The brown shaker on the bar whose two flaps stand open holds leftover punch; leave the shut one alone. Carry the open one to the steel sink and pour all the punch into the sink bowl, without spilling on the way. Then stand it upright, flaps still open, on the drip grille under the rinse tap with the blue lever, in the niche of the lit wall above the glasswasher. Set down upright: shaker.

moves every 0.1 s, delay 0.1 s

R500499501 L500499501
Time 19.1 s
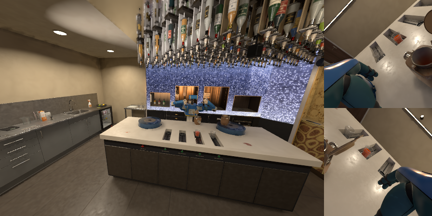C513 R630643787500600500490500401096t515488623i521606624m504606625e567619858 L731636781500600500510500600096t515512623i521394624m504394625e799637820

R500497501 L500497501
R500492501e500493499 L500492501e500493500
R501484502e500486499 L500484502e500486500
R501477502e500479499 L501477502e500479500
R500473502e501477499 L501473502e499476499
R500470501e501476498 L500470502e498475499
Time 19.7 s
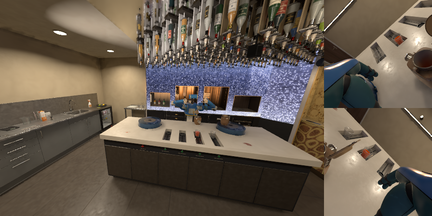C513 R630637787500600500490500401096t515488623i521606624m504606625e567612858 L731629780500600500510500599096t515512623i521394624m504394625e798630820

R500474501e501478498 L500473501e498477499
R500476501e501479499 L500476501e499479499
R500479501e500480499 L500479501e500481500
R500478501e500479499 L500478501e500479500
R500477502e500479499 L500478502e500479500
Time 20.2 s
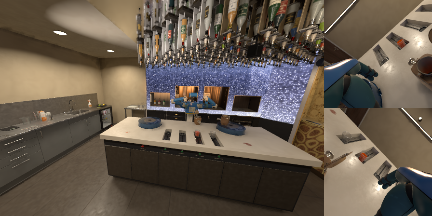C513 R630625787500600500490500401096t515488623i521606624m504606625e567601858 L731617780500600500510500599096t515512623i521394624m504394625e798618819

R500477502e500479499 L500478502e500480500
R500477502e500478499 L501477502e500479500
R500476501e500477499 L500476501e500477500
R500476501e500477499 L500475501e500477500
R501477501e500478499 L500477501e500478500
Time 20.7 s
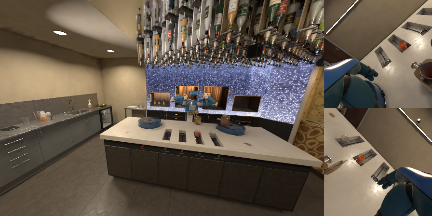C513 R630613787500600500490500401096t515488623i521606624m504606625e567590858 L731606781500600500510500599096t515512623i521394624m504394625e798607819

R501482501e500479500 L501482501e501482501
R501489501e499486500 L501489501e502488501
R500495502
hold
hold
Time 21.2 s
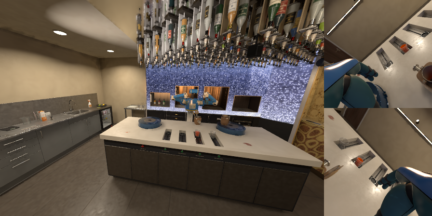C513 R630608787500600500490500401096t515488623i521606624m504606625e566584858 L731600781500600500510500600096t515512623i521394624m504394625e799601820

hold
L500498502
hold
B500504499
B500510497
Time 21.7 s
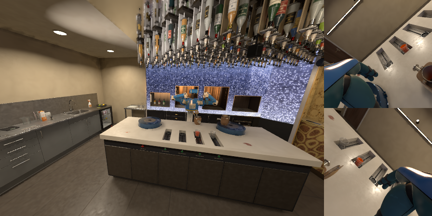C513 R630608787500600500490500401096t515488623i521606624m504606625e567584858 L731600781500600500510500599096t515512623i521394624m504394625e799601820

B500519494
B500527492
B500535490
B501543488
B501550486
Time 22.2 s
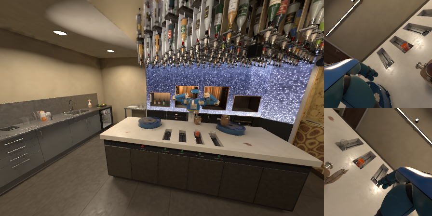C513 R641608787501600500487500401096t515488623i521606624m504606625e581583859 L742600778501600500513500599096t515512623i521394624m504394625e812602815

B501555484
R503498500 B501559482
B501565481
B501569480
L502499501 B501571479
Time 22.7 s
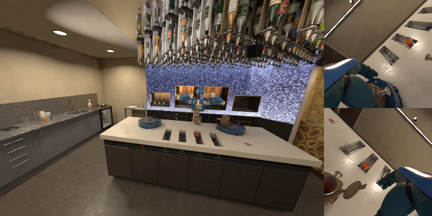C513 R665607787500600500480500402096t515488623i521606624m504606625e610583863 L765600770500600500520500598096t515512623i521394624m504394625e837602803

B501573478
B501574478
B501575479
B502574479
B502570479
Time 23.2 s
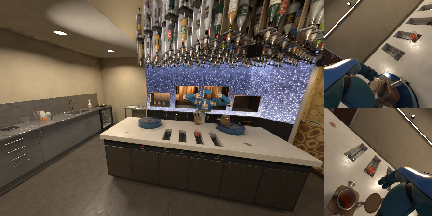C513 R695607784500600500473500404096t515488623i521606624m504606625e645584865 L793600760500600500527500596096t515512623i521394624m504394625e867601787

B501567480
B501564482
B501559483
B501553484
B500547486
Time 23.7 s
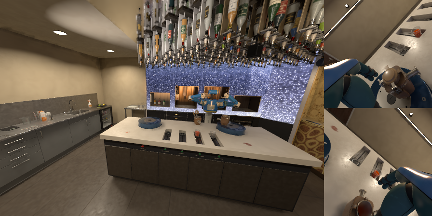C513 R720607779500600500466500406096t515488623i521606624m504606625e674584864 L816600749500600501534500594096t515512623i521394624m504394625e890601771

B500540488
B500533491
B500525493
B500516495
B500508497
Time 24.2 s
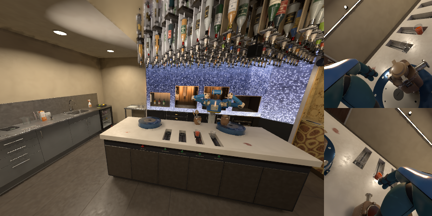C513 R731607776500600500463500407096t515488623i521606624m504606625e688584863 L827600743500600501537500593096t515512623i521394624m504394625e901601763

hold
hold
hold
hold
hold
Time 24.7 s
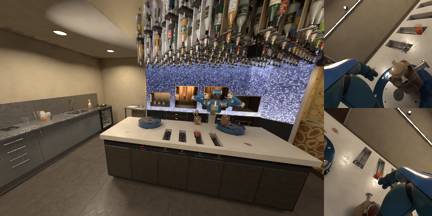C513 R730607777500600500463500407096t515488623i521606624m504606625e689584863 L825600743500600500537500593096t515512623i521394624m504394625e902601762

hold
hold
hold
hold
hold
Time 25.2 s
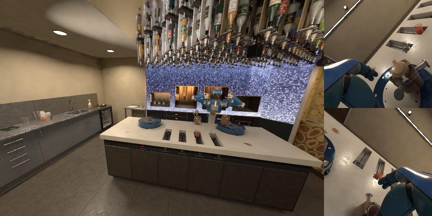C513 R731607777500600500463500407096t515488623i521606624m504606625e689584863 L827600743500600500537500593096t515512623i521394624m504394625e902601763

Rt501500500i500501500
Rt518512503i502510496m500506499
Rt546541497i506523488m500518496
Rt555573479i511534475m501539484
Rt536582465i511530474m502540478
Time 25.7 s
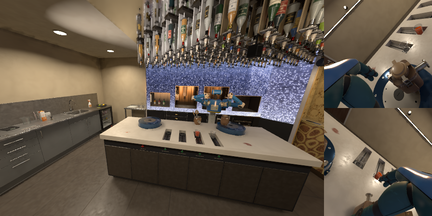C513 R731607777500600500463500407088t560524621i527626613m504627621e689584863 L826600743500600500537500593096t515512623i521394624m504394625e902601763

Rt511560468m502530477
Rt496531482i503510488
Rt494514491
Rt496507496
R500500501
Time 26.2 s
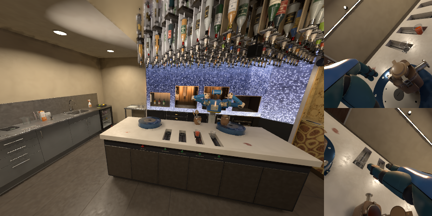C513 R731607777500600500463500407051t570586588i534646593m506656598e689584863 L826600743500600500537500593096t515512623i521394624m504394625e902601763

R498503499500502500500t499502499
R495509495500506500500
R490519489500511500500
R485528484500515501500
R482536481500518501500
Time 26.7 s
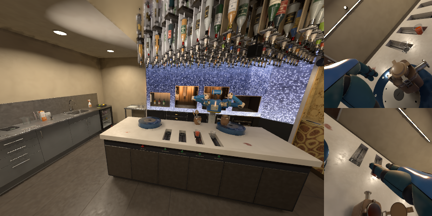C513 R727615773500600500451500413049t569588587i534646593m506657598e689586859 L826600743500600500537500593096t515512623i521394624m504394625e902601763

R480540479500520501500
R479541478500521501500
R479540478500521501500
R479541478500521501500
R479540478500521501500e506517474
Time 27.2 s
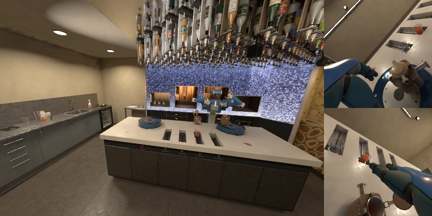C513 R716635761499600501424500435049t569588587i534646593m506657598e690595847 L826600743500600500537500593096t515512623i521394624m504394625e902601763

R479541478500521501500e508517473
R479540478500521502500
R479541478500521502500
R479541478500521501500
R479540478499521501500
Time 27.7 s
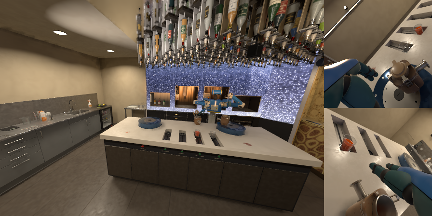C513 R705657749499600503405500468049t569588587i534646593m506657598e695605833 L826600743500600500537500593096t515512623i521394624m504394625e902601763

R479539479499520501500
R481534481499518501500
R485528485500515501500
R490519490500510501500
R495510495499506501500
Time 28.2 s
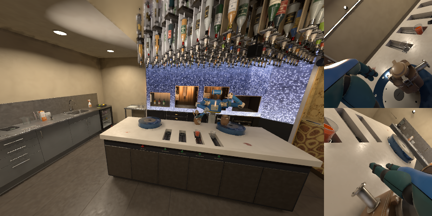C513 R697673740499600504400499496049t569588587i534646593m506657598e704615821 L826600743500600500537500593096t515512623i521394624m504394625e902601763

R498503499
hold
hold
hold
hold
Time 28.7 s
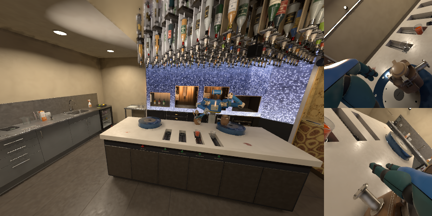C513 R696674739498600503400498498049t569588587i534646593m506657598e705616821 L826600743500600500537500593096t515512623i521394624m504394625e902601763

hold
hold
R500497502
hold
Re501496499
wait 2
R501504501
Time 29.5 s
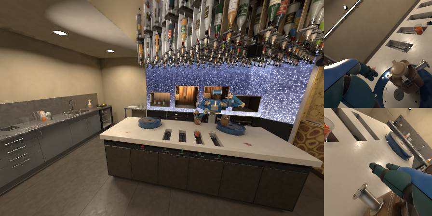C513 R696674739498600503400498498049t569588587i534646593m506657598e705615821 L826600743500600500537500593096t515512623i521394624m504394625e902601763

R501511501
R502524501
R502533500
R502538500501499500500
R501536500
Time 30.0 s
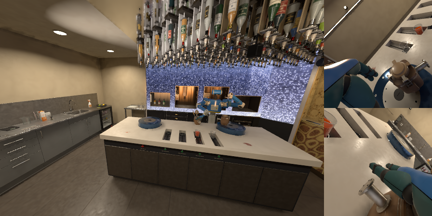C513 R697685739498600503400498498049t569588587i534646593m506657598e707621819 L826600743500600500537500593096t515512623i521394624m504394625e902601763

R501528501
R499519502
R498509501
R499505502t501499500
hold
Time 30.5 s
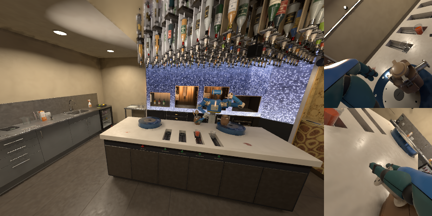C513 R697696739498600503400498497049t569588587i534647593m506657598e709626819 L826600743500600500537500593096t515512623i521394624m504394625e902601763

R500501502500500499500
R499500501t499500500i501499501
hold
Rt498501500
Ri500500499
